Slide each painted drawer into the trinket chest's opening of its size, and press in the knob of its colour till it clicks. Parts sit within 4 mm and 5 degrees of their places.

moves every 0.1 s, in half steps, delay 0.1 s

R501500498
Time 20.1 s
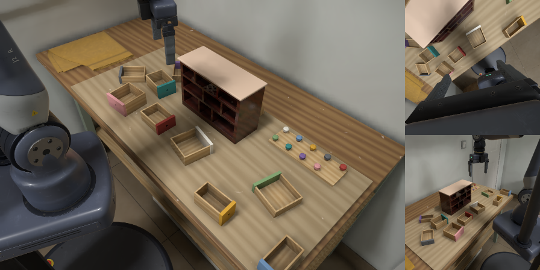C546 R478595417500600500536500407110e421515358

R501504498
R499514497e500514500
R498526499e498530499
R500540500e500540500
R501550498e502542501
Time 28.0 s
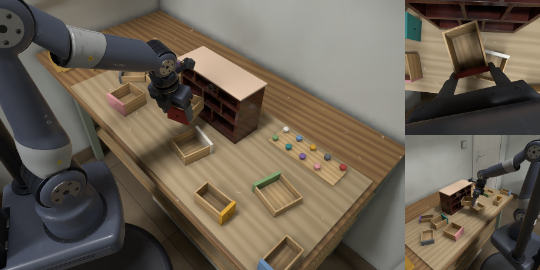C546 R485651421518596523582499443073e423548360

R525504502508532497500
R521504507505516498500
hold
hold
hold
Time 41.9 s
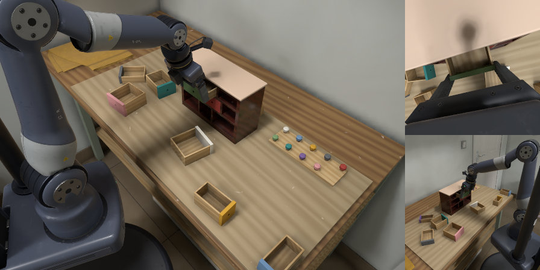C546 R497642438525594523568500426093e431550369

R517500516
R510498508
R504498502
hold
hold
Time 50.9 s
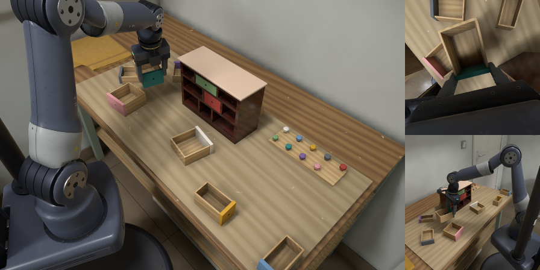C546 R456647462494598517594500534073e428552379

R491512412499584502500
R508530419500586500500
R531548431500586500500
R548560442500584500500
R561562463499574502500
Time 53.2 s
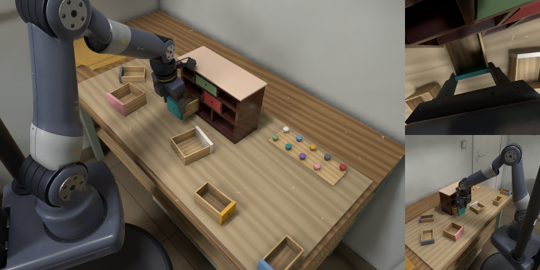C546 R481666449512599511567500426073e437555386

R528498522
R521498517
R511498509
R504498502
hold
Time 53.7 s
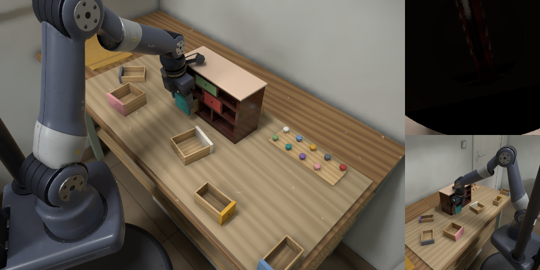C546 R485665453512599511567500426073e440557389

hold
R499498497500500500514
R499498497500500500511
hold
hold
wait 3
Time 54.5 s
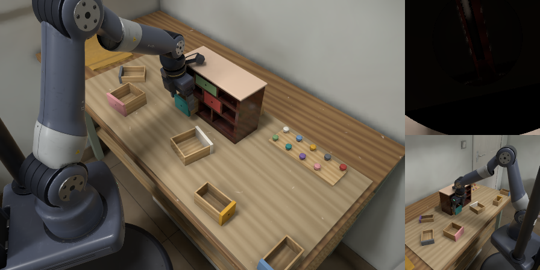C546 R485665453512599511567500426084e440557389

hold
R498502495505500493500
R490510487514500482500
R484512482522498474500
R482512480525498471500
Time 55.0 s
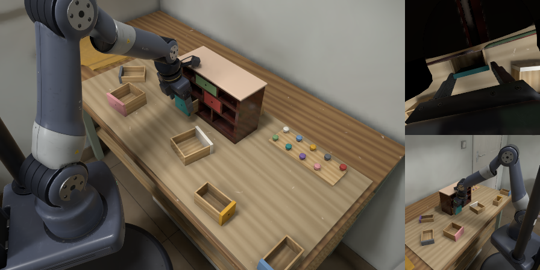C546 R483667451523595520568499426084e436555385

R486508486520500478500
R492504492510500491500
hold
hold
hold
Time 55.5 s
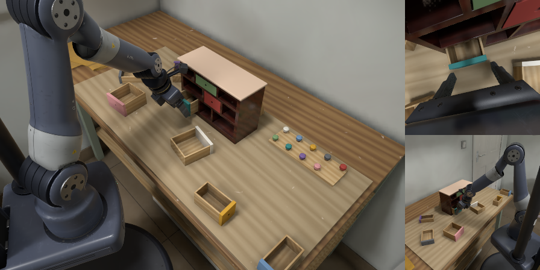C546 R481669449531591529568500427084e434554382

hold
hold
hold
R499498497500500500472
hold
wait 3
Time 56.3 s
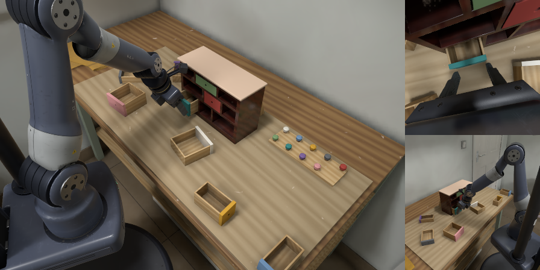C546 R481669449531591528568500427056e434553382

hold
R508500506
R522500516
R528500520
R528498520502500501500
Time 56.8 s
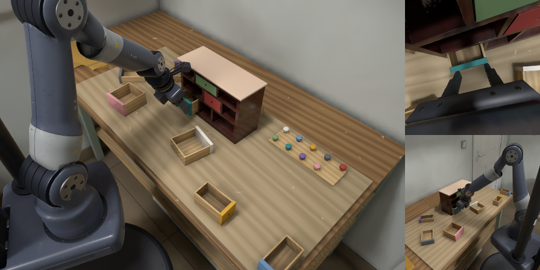C546 R485669452531591528568500426056e436555385

R523498518
R518500514
R513500510
R510498506
R507496505
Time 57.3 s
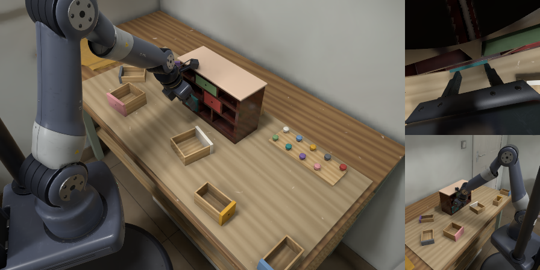C546 R489669456531591529568500427056e439556388

hold
hold
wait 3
R479498493499506502534
R454496496497512507500
R428490518495520511500
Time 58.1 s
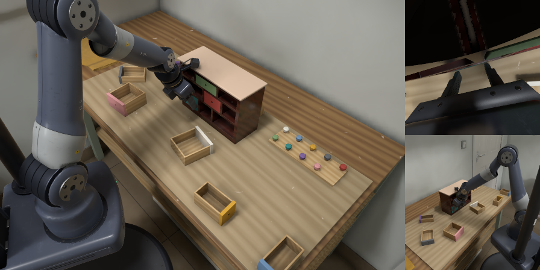C546 R487669456531591527566501425066e437556387

R409484542495530513500
R399478560495534511500
R399476571494536508500
R401476578496534505500
R401478582497534503500
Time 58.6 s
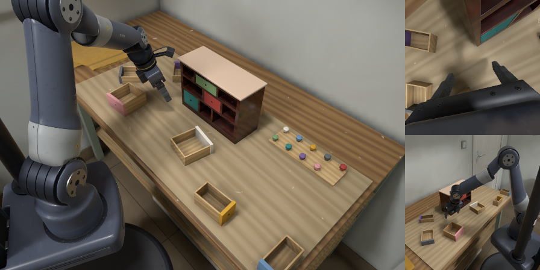C546 R461664470528595514541501409090e427559397

R403478583498532499500
R405480584499530497500
R405484582500528496500
R408488581502524496500
R417496574502514496500
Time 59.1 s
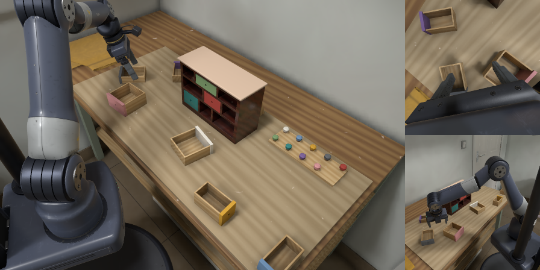C546 R432658495534594503511499401090e415570415

R428506563
R452520543502500501500
R474524522
R491516507
hold
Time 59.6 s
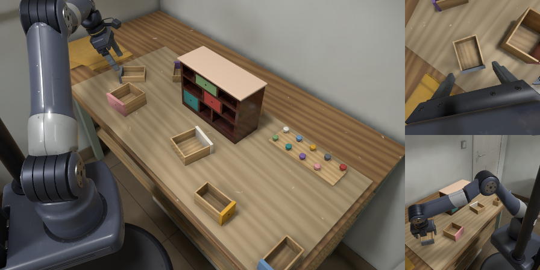C546 R420662505534594503509500400090e410580424

hold
hold
hold
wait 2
R503510499
R503520497
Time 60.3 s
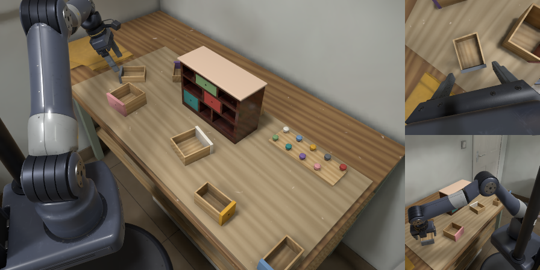C546 R420663506534594503509500400090e410580424

R505530498500502500500
R505536498
R503542499
R499538497
R499532497
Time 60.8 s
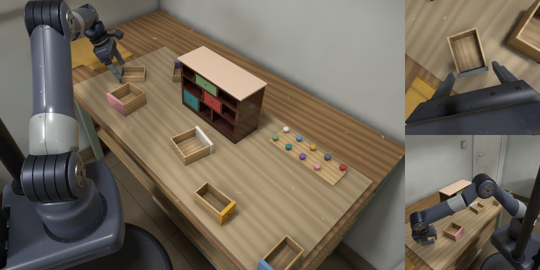C546 R421673505534594503508500400090e410583427

R499524497
R500514500
hold
R501498498
hold
hold
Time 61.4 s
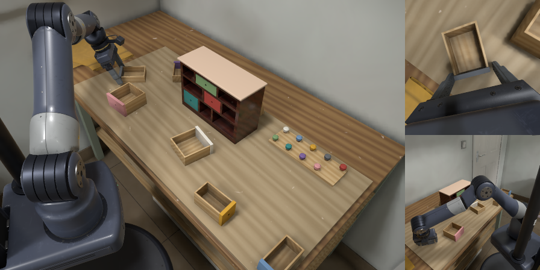C546 R421677506534594503508500400090e410585428

hold
R501498498500500500460
R501498498500500500460
R499498497500500500460
R499500497500500500460
R501500498500500500490
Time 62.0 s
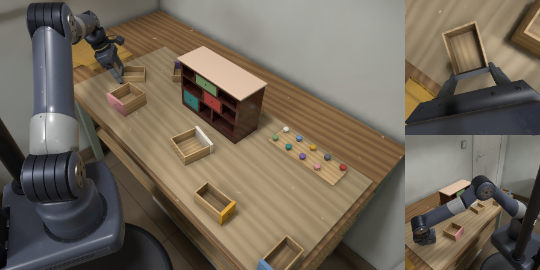C546 R421677505534594503508500400073e410585428

R501500498500500500490
R502486496499500502490
R506462490499498502500
R519434471498492506500
R535418441494486508500
R550416417494482510500
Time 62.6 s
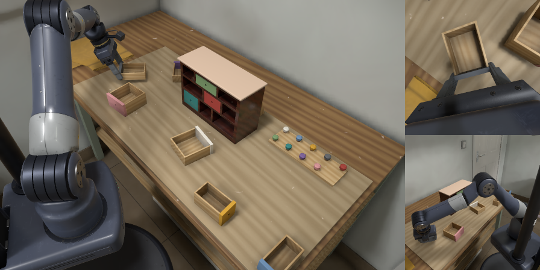C546 R424667501531595503512499401073e413575420

R560426403495480511500
R563440394495480511500
R566452389498480510500
R568462389500482506500
R572466389500482504500
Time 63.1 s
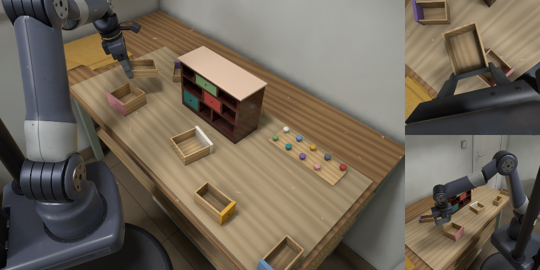C546 R440650474521598505531498405073e422556392

R575470388502482505500
R577476387503482503500
R580482386504482500500
R582484387505482498500
R584482387504482495500
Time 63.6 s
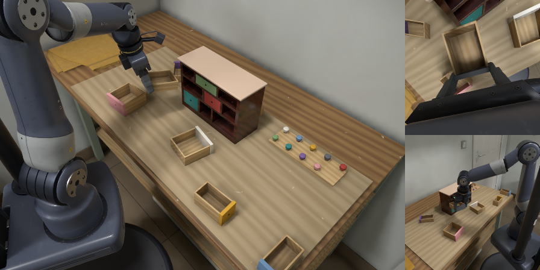C546 R461644444517598512547503412073e422548365

R581482389505482493500
R581484393503484493500
R588490398504484491500
R593498411503484488500
R595502427502484486500
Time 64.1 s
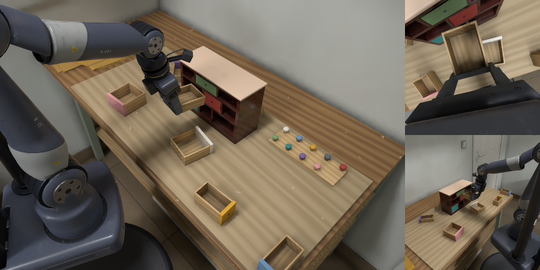C546 R484641416520596521561504421073e416548353

R586502455501488487500
R565502490501494492500
R540502508500498496500
R518500508
hold
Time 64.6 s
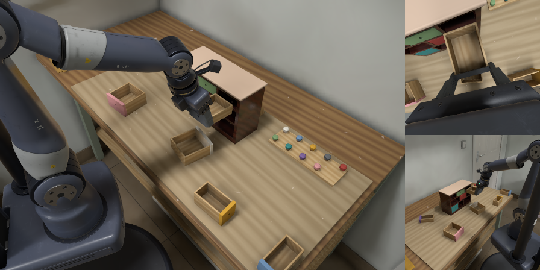C546 R501641410525594523567500426073e422548357

hold
hold
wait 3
R500498500503500497500
R500498500507500494500
R500498500507500494500
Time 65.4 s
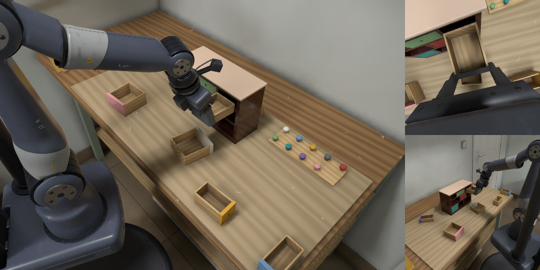C546 R501641410527593525567500426073e421548357

R500498500505500493500
hold
hold
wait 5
R503500503500502500500
R506502507
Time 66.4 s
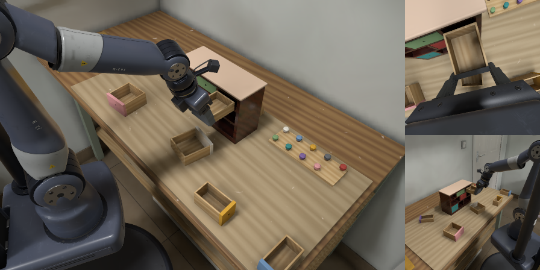C546 R501641410530592527567500426073e420548356

R511502511
R516502513
R524500521
R530500528
R533498531
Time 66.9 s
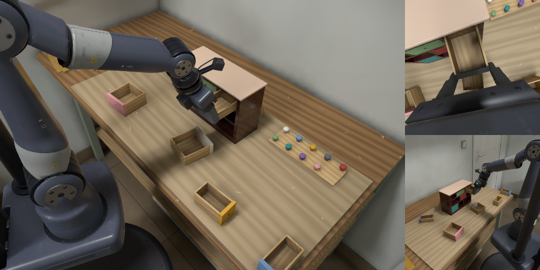C546 R506642415530592527567500426073e426548360

R531498530
R530498528
R529500523
R526498520
R519498517
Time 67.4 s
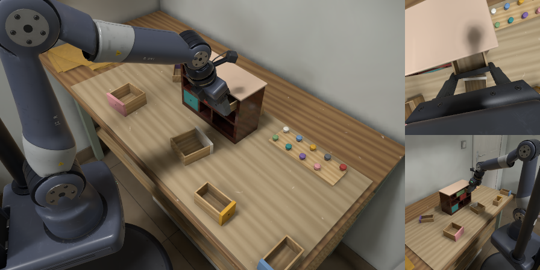C546 R514642422530592527567500426073e434550366

R511498511
hold
hold
hold
R499498497500500500514
R499498497500500500511
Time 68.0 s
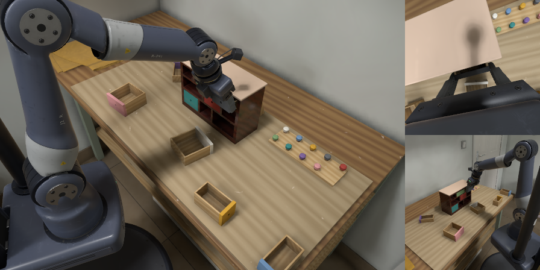C546 R516642424530592527567500426074e435550367

hold
hold
R496500494
R488500486503500499500
R484500482503498497500
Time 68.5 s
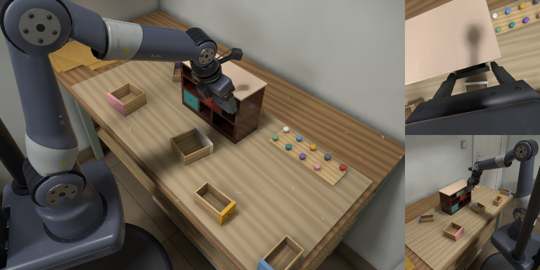C546 R515642424530592527567500426084e434550366

R480500481
R485498485
R493498491
hold
hold
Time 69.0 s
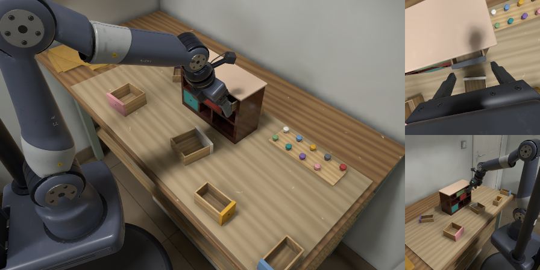C546 R512642420531591528567500426084e431549363

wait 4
R500500500501500498472
hold
hold
R499498497
hold
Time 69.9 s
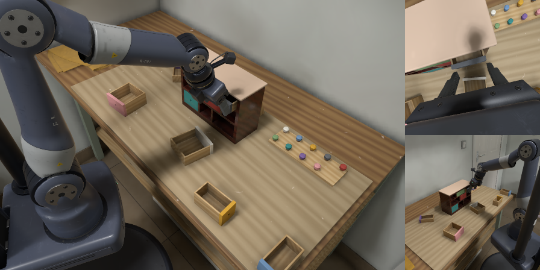C546 R512642420531591528567500426058e431549363

hold
R502500501
R507500505
R513498510
R516498513
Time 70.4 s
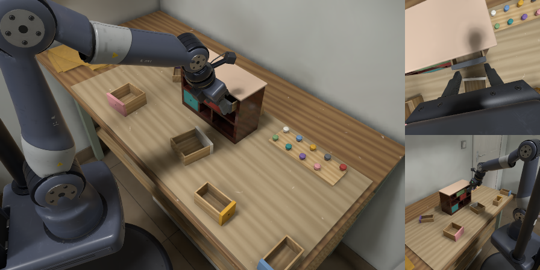C546 R513642421531591528567500426056e432549364

R518500514
R516500513
R513500510
R510498506
R507498505
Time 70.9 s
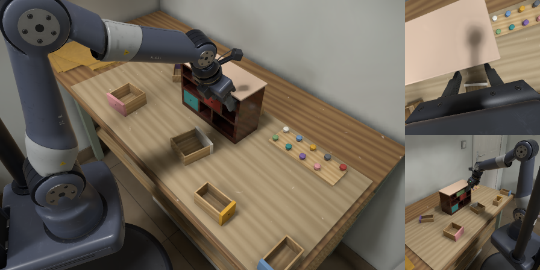C546 R517642425531591528567500426056e436550367

hold
hold
hold
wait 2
R491500475500500500514
R484502444
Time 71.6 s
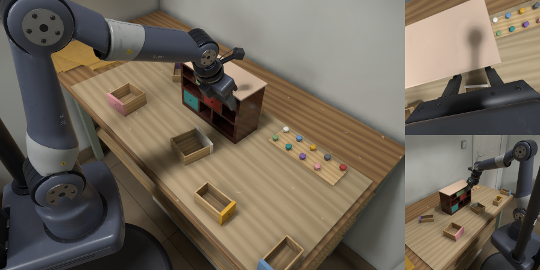C546 R517642424531591528567500426059e435550366

R492508406
R506516377499500502500
R518518362498500504500
R525516361497500503500
R531516363497500503500
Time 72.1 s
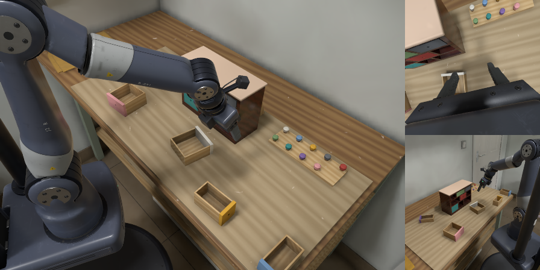C546 R521646388530591528568501426070e431549358

R534516365497500503500
R536518361497502503500
R534520360497502503500
R536518361
R536518361495500502500
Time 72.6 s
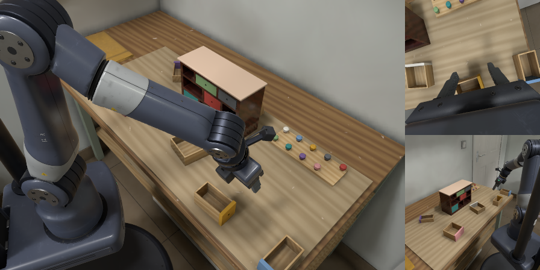C546 R530650351528592526567501426070e442551351

R536520361
R538526362497500503500
R534534376
R528538397497502503500
R519538428
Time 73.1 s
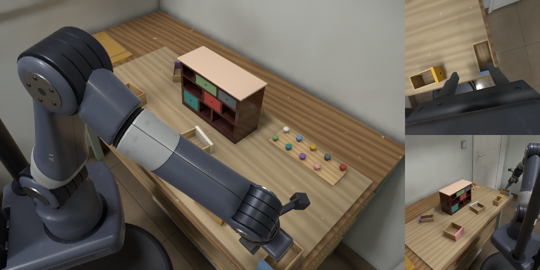C546 R539658321526593525567501426070e458559337

R511534459
R504522484498500499500
hold
hold
hold
hold
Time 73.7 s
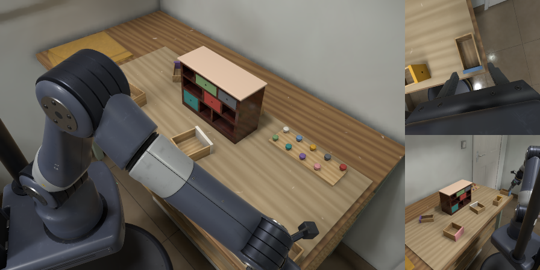C546 R540663316526594524567501426070e461562334

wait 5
R499498502
hold
hold
hold
R497508501
R498518504498500499500
R498526504
R498528504
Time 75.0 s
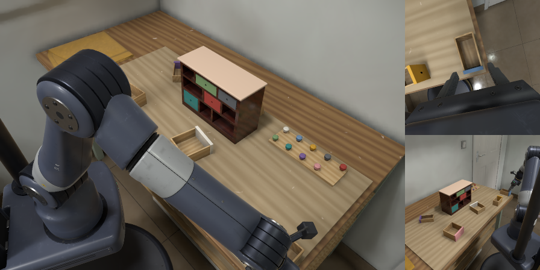C546 R540665317526594523567500426070e463563333

R499530502500498500500
R501530503
R499526502
R497520501
R498510499
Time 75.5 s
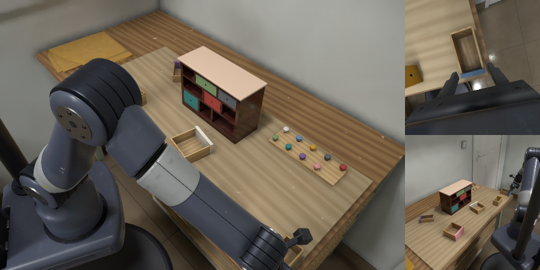C546 R540673317525594523568500426070e466565332

hold
hold
hold
R498500499500500500460
R498500499500500500460
R499500502500500500460
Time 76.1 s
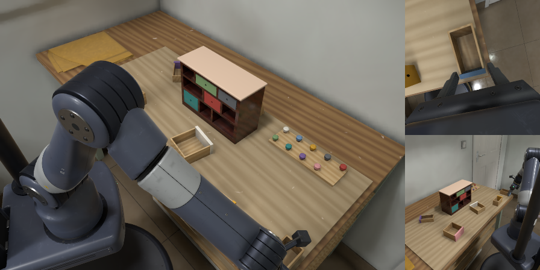C546 R540674317525594523568500426061e466565332

R499498502500500500460
R499498502500500500490
R498498499500500500490
R496488505500500500490
R491470516
